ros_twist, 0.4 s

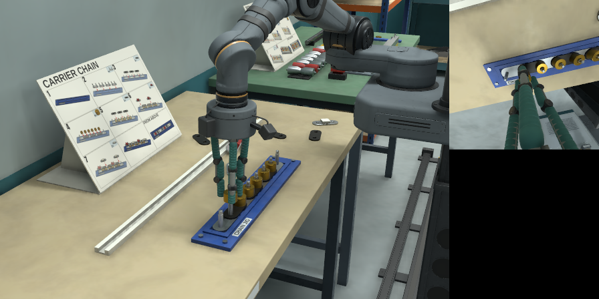R 344 464 922, 1 0 -100, 49 -87 0, 29. Base. Camera -81 1454 1471, 37 -84 -39, -91 -41 0

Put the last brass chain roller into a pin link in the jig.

twist: {linear: {x: 0.000, y: 0.001, z: -0.046}, angular: {x: 0.00, y: 0.00, z: 0.00}}
gripper: {position: 0.001}
cmd_vel: {linear: {x: 0.000, y: 0.000}, angular: {z: 0.000}}
